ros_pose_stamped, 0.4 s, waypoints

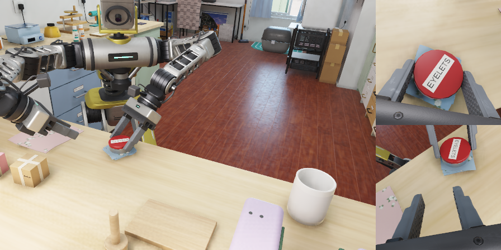R 553 -237 85, -24 70 -67, 94 33 0, 40. L 555 -105 29, 23 -66 -71, -95 -32 0, 64. Camera 1265 -230 466, -80 37 -47, 39 92 6
right_pose: {position: {x: 0.5531, y: -0.2366, z: 0.0849}, orientation: {x: -0.531, y: -0.745, z: -0.233, w: 0.329}}
right_gripper: {position: 0.0404}
left_pose: {position: {x: 0.5546, y: -0.1047, z: 0.0286}, orientation: {x: 0.753, y: -0.539, z: 0.308, w: 0.219}}
left_gripper: {position: 0.0641}

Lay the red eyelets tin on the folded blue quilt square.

right_pose: {position: {x: 0.5526, y: -0.2369, z: 0.0840}, orientation: {x: -0.529, y: -0.743, z: -0.237, w: 0.333}}
left_pose: {position: {x: 0.5519, y: -0.0983, z: 0.0436}, orientation: {x: 0.756, y: -0.536, z: 0.304, w: 0.220}}
left_gripper: {position: 0.0823}
